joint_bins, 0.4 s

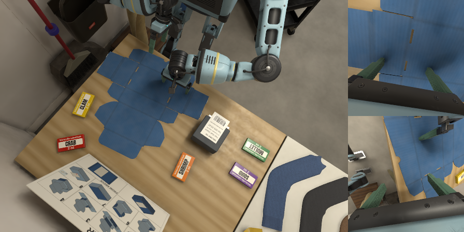R joints 50 22 -79 134 14 -114 -4, 288 -56 871, 42 0 -91, 91 0 42, 110. L joints 74 30 -86 103 60 -85 74, 405 105 815, 1 0 -100, 0 -100 0, 110. Torso joints 481. Base. Camera 801 265 1766, -27 -10 -96, -48 88 4

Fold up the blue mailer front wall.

128 128 128 128 128 128 128 255 125 132 127 139 124 126 135 255 128 128 128 128
